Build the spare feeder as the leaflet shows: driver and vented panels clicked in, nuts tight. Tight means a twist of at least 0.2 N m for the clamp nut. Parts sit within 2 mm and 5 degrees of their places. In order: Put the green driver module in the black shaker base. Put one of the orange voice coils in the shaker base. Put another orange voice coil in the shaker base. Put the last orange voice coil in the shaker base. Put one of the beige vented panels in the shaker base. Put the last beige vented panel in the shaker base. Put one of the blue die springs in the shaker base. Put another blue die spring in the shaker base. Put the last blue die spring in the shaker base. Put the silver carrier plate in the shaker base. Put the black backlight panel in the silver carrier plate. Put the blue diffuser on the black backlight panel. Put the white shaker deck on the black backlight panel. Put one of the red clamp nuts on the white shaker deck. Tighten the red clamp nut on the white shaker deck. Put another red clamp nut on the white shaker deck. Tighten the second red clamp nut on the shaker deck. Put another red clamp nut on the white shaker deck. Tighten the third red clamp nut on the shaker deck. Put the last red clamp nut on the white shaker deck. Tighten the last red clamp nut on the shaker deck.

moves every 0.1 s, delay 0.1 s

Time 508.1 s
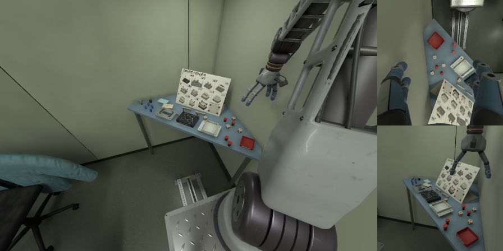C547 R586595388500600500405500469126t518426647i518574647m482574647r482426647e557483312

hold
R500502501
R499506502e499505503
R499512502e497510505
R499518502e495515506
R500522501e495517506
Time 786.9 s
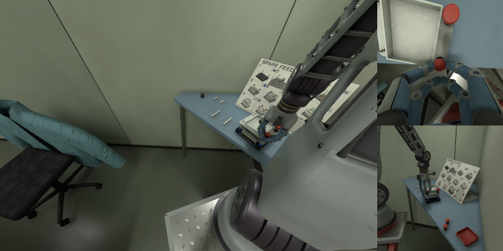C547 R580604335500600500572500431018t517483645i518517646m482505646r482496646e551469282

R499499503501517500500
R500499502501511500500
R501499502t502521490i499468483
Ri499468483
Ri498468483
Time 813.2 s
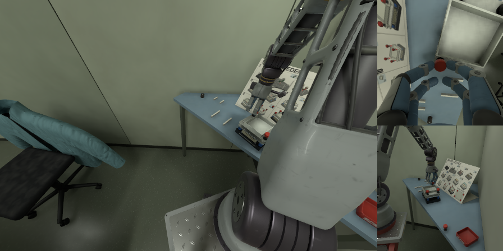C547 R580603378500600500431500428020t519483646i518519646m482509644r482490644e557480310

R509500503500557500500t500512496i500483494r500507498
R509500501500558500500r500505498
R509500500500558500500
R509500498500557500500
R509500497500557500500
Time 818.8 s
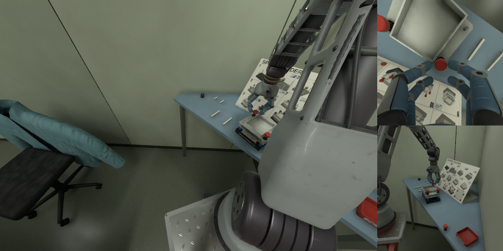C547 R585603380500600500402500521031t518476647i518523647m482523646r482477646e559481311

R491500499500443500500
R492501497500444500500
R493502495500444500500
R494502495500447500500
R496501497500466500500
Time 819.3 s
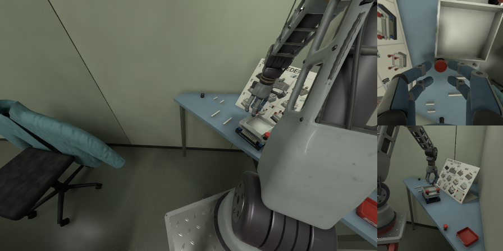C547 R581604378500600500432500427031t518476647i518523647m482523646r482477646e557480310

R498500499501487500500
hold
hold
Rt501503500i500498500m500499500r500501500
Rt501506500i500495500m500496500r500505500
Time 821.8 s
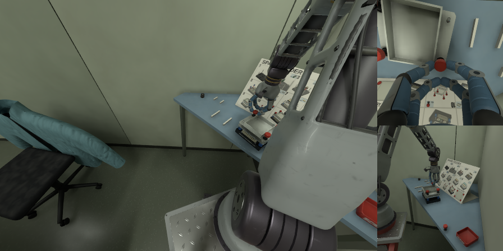C547 R587604378500600500435500576019t519483647i518519647m482507642r482495642e559481311

R504499492500557500500
R502499492500558500500
R501499492500558500500
R499499492500558500500
R497498492500557500500
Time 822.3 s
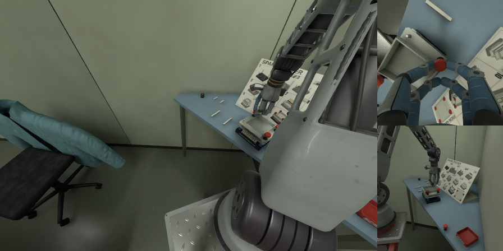C547 R587604374500600500533500594019t519483647i518518647m482507642r482495642e560479308

R496498493500557500500
R494499494500558500500
R493499496500558500500
R492499497500558499500
R492499499500558499500
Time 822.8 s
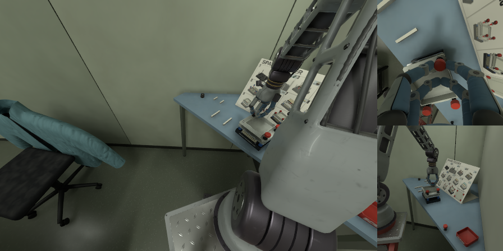C547 R584604371500600500598500519019t519482647i518518647m482507642r482495642e558478306

R492499501500558500500
R493500503500557500500
R493500505500557500500
R494500506500558500500
R495500507500558500500
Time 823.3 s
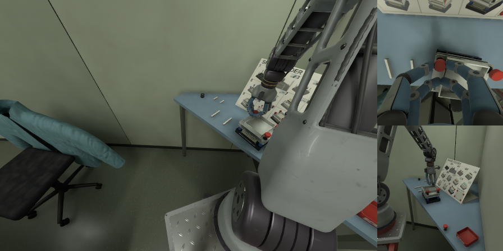C547 R580604373500600500566500425019t519483647i518518647m482507642r482495642e556478306

R497500507500558500500
R499500507500554500500
R500500505500534500500
R500500501500513500500
hold
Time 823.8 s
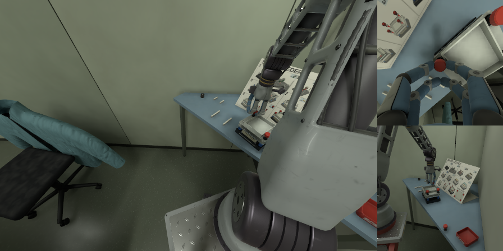C547 R579604376500600500489500401019t519483647i518518647m482507642r482495642e556479309

hold
R500500499500496500500t500511496i500488495m500497499r500504498
R500500498500489499500t500504499i500496499m500499500r500501500
R500499495500471499500t500499500i500501500m500501500r500499500
R501498492500454500500
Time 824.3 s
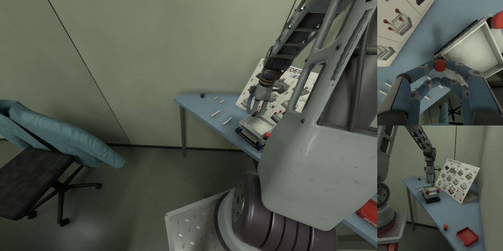C547 R579604375500600500500500400021t519482647i518519647m482508643r482494643e556479308

R504498491500446500500t500499500m500501500r500499500
R505499492500444500500i500501500m500501500r500499500
R506499494499443500500t500498499i500503500m500503500r500497500
R506500495499443500500t500495499i500506500m500509502r500490502
R507500497500443500500t500496499i500504500m500511503r500487503
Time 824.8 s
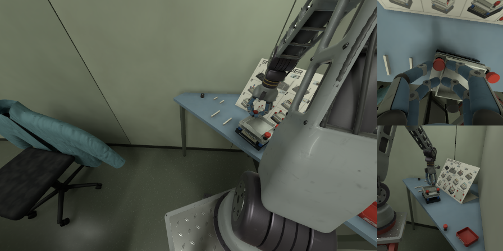C547 R581603372500600500584500445027t519478647i518521647m482510643r482491643e556477306

R508500499500443500500t500499500m500510503r500488503
R509500500500444500500m500507502
R509501501500444500500r500496501
R508500503500443500500
R507500505500443500500
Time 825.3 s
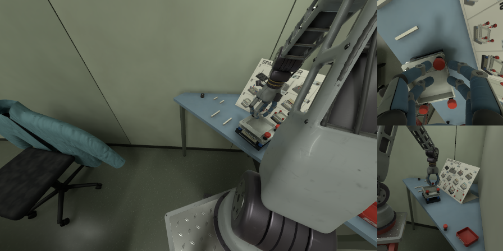C547 R586603371500600500590500543032t519476647i518524647m482522646r482478646e558478306

R506500506500443500500m500501500r500499500
R505500506500443500500r500499500
R504500508500444500500
R502500509500444500500
R500501509500443500500
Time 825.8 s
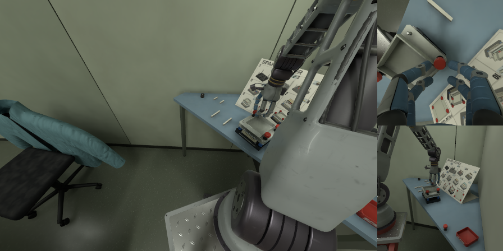C547 R588603375500600500509500600032t519476647i518524647m482523646r482477646e560479308

R498500509500443500500
R497500508500443500500
R495500507500443500500
R493500505500444500500
R492500504500444500500
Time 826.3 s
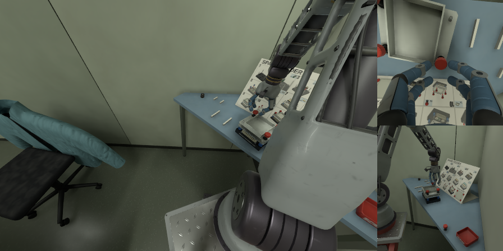C547 R587603379500600500419500558032t519476647i518524647m482523646r482477646e560481311

R492499502500443500500
R491499502500443500500
R491500500500444500500
R492501498500444500500
R492502495500443500500
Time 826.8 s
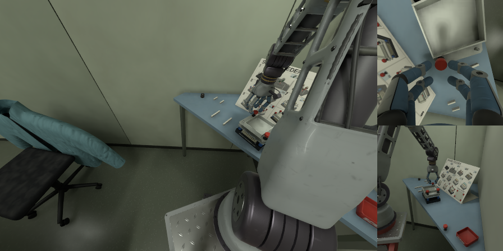C547 R582603380500600500408500461032t519476647i518524647m482523646r482477646e558480311

R493502494500447500500
R495502496500466500500
hold
R500500500500498500500
hold
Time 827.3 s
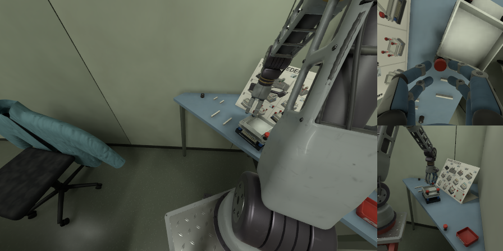C547 R580604378500600500447500415032t519476647i518524647m482523646r482477646e556480310

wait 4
Rt500503500i500498500m500499500r500501500
R499500499t500506500i500495500m500496500r500505500
Rt500506500i500495500
Rt500506500i500495500m500496500r500505500
Rt500501499i500494500m500496500r500505500
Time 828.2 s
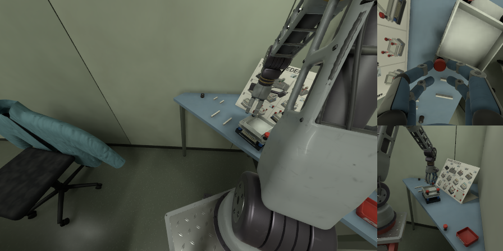C547 R580604378500600500447500415023t519481647i518520647m482520646r482480646e556479310

Ri500499499m500496500r500505500
Ri500500499m500496500r500505500
Rm500496500r500505500
Rt500501500m500496500r500505500
Rm500496500r500505500
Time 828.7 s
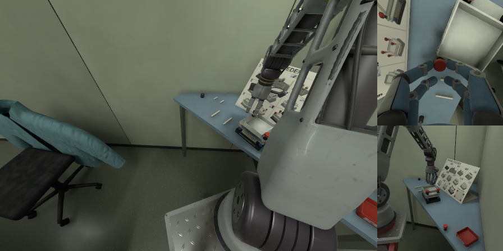C547 R580604378500600500447500415023t519481647i518520647m482515646r482487647e556479310

Rm500496500r500505500
Rm500496500r500505500
Rm500495500r500505500
Rm500495500r500503500
Rm500495500
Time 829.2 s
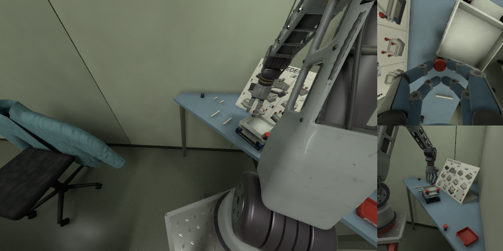C547 R580604378500600500447500415024t519481647i518520647m482509647r482494647e556479310

Rt500506498i500492498m500493497r500508496
R500500500500504500500t500515494i500479492m500481489r500521488
R502500503500522500500t500523490i500469485m500471481r500531480
R505500505500542500500t500524488i500468483m500470480r500532478
R507499505500553500500t500524488i500468483m500470480
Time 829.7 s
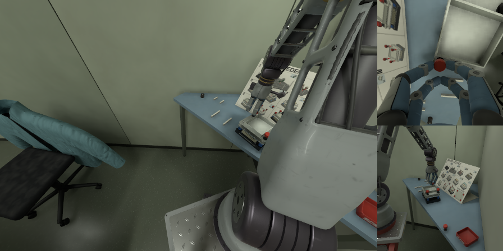C547 R580604378500600500431500428019t519483646i518517646m482506646r482496646e556480310

R507499504500555500500r500532479
R508499502500556500500t500523489
R509499500500556500500
R509498498500555500500
R508498496500555500500
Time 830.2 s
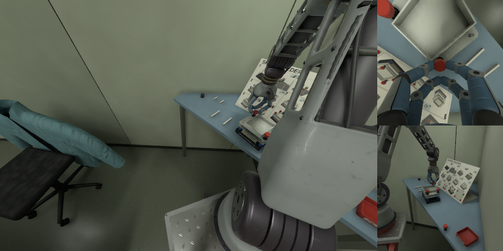C547 R584604380500600500402500520018t519483646i518518646m482506646r482496646e558481312

R507498495500555500500
R506499493500556500500
R505499492500556500500
R503498492499555500500
R501498491499555500500
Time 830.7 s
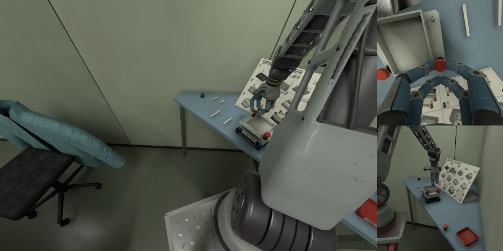C547 R587604377500600501465499594018t519484646i518518646m482506646r482496646e560480310

R500498491500555500500
R498498491500555500500
R497498492500554501500
R497498494500547501500
R497498495500539500500
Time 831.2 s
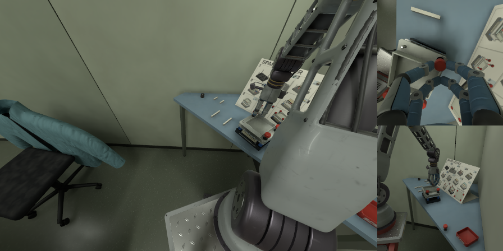C547 R587604372500600500558500581018t519483646i518518646m482506646r482496646e559479307

R496498497500535500500
R496498497500534500500
R496499498500534500500
R495499499501534500500
R495499499501534500500
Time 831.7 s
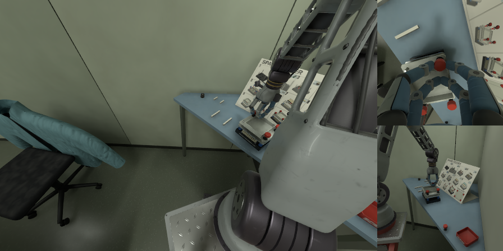C547 R585604371500600500595500530018t519483646i518517646m482506646r482496646e558478306

R495499500500534500500
R495499500500534500500
R495499501500534500500
R495498502500535500500
R495498502500535500500
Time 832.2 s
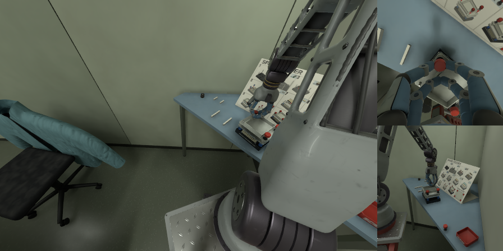C547 R582604371500600500595500470018t518483646i518517646m482505645r482497645e557478306

R496499503501534500500
R496499504501534500500
R497499504500535500500
R497499503500533500500
R498499502500521500500
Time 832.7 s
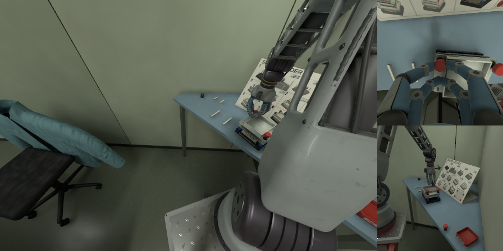C547 R580604373500600500560500420018t517483646i518517646m482504644r482496647e556478307

Ri499467482m500474484r500532478
R500499500500502500500
hold
R500499500501502500500i499467482r500533477
R500499501501507500500i499467482
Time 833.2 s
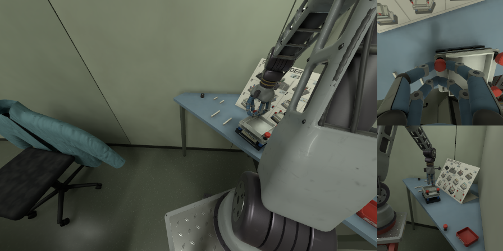C547 R579604373500600500550500413018t518483646i518517646m482502643r482494648e556478307

R499499502500514500500i499467482
R499499502500517500500i498467482
R499499502500516500500i498467483
R500499501500510500500i498467482
R500499501i498467482
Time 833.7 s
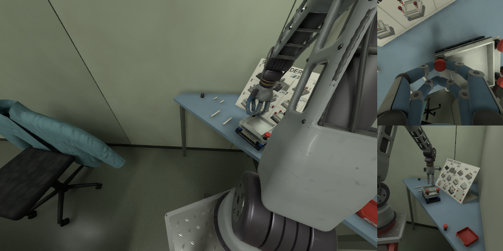C547 R579604374500600500529500404018t517483646i518517646m482502643r482492648e556478308

R500499500500502499500i498467482
Ri498467482
Ri498467482
R500499500i498467482r500535476
Ri497467482
Ri497467482
R500498500i497467482
Ri497467482
Ri497467482
Ri497467482
Ri497467482
R500498500500504500500i496467482
